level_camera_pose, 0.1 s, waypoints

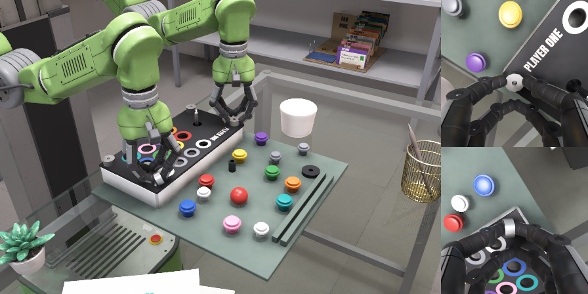R -142 478 646, 1 100 0, -92 0 -39, 6, tips 18 -17 145, 18 4 145, -18 5 145, -18 -5 145. L 20 480 866, 0 100 0, -100 0 -2, 16, tips 19 16 146, 18 -17 146, -18 -4 146, -18 5 146. Base. Camera 551, -1 55 84, 100 2 0
R464619411501600500408500461006t500500500i500500500m500500500r500500500 L505620466500600500400500498016t500500500i500500500m500500500r500500500 B500500500

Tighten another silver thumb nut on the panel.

R467620412500600500402500518000t501524488i500465475m500467476r500533476 L507619466500600500416499554002t500473486i500537478m500536474r500464474
